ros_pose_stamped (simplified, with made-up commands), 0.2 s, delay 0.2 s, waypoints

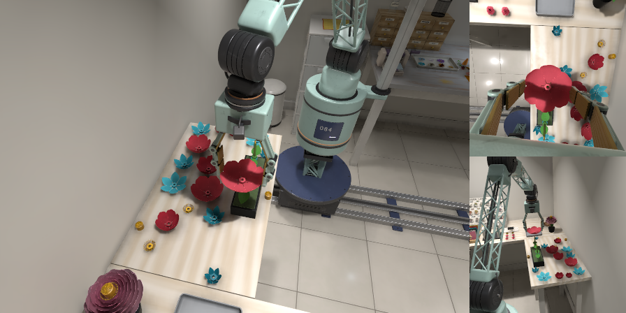R 774 -308 217, 2 0 -100, -9 -100 0, 120. Base. Camera 1278 -208 788, -69 -17 -70, -23 97 0
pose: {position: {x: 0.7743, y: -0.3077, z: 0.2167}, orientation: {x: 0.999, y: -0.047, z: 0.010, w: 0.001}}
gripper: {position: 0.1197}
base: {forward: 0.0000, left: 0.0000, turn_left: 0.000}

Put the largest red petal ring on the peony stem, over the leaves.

pose: {position: {x: 0.7383, y: -0.3056, z: 0.2172}, orientation: {x: 1.000, y: -0.010, z: 0.000, w: -0.001}}
gripper: {position: 0.1147}
base: {forward: 0.0000, left: 0.0001, turn_left: 0.000}
